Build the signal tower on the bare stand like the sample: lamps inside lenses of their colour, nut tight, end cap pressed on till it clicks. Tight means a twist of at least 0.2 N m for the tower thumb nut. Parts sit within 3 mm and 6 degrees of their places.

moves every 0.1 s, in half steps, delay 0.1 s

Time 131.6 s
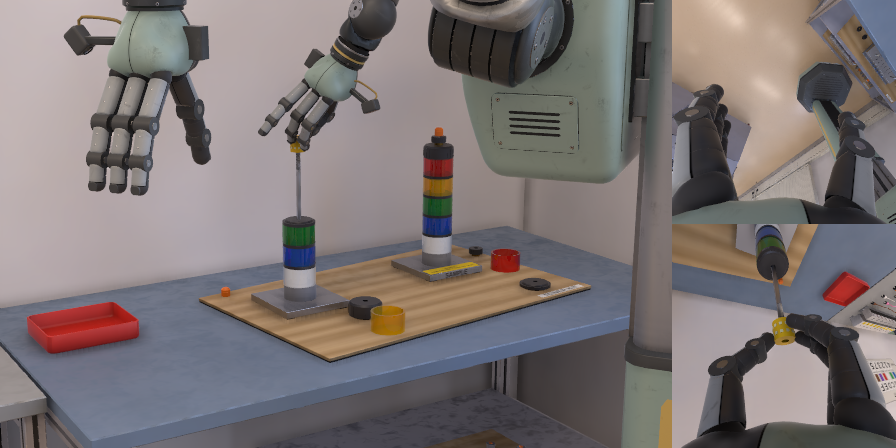C513 R482573710449584518453490412021t500481644i523511644m500520646r477578645e583501733 L457549517501600500540500592126t500576645i523426647m500426647r477426647e517462475

R502504499
R502504499
hold
R502502501
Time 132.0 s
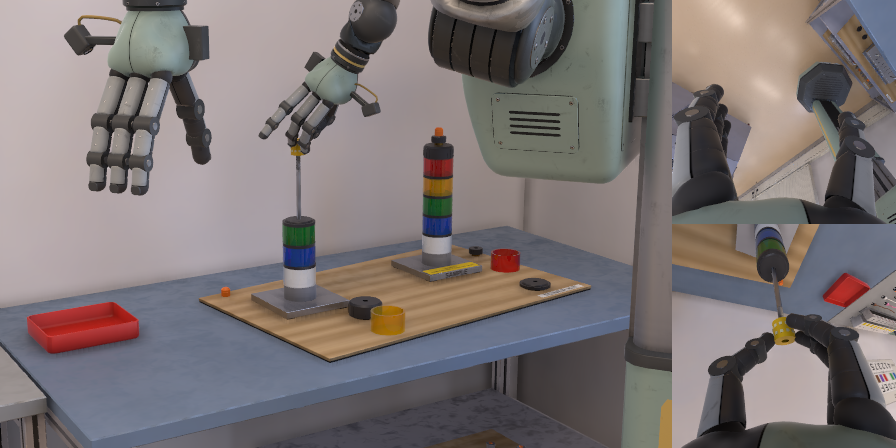C513 R482574710449584517453490412021t500481644i523511644m500520646r477578645e582501733 L457549517501600500540500592126t500576645i523426647m500426647r477426647e517462475

R502506499
R502508499
R502508499
R502510499
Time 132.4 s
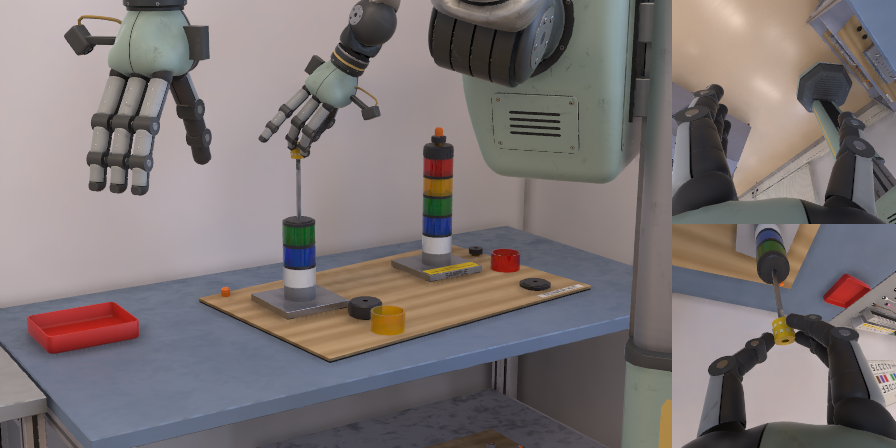C513 R482576710449584518453490412021t500481644i523511644m500520646r477578645e582502733 L457549517501600500540500592126t500576645i523426647m500426647r477426647e517462475

R504508499
hold
hold
hold
